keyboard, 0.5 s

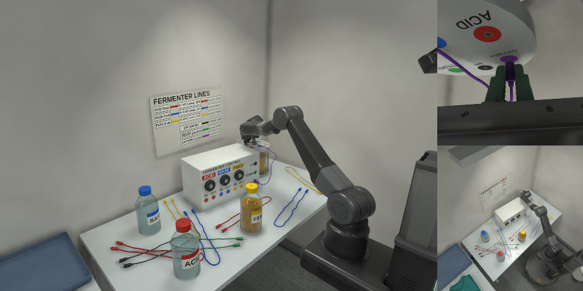R 165 550 1621, -16 71 69, -97 0 -23, 12. Base. Camera 1537, -1 33 94, 100 3 0

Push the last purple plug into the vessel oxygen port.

> d1 f6 x12
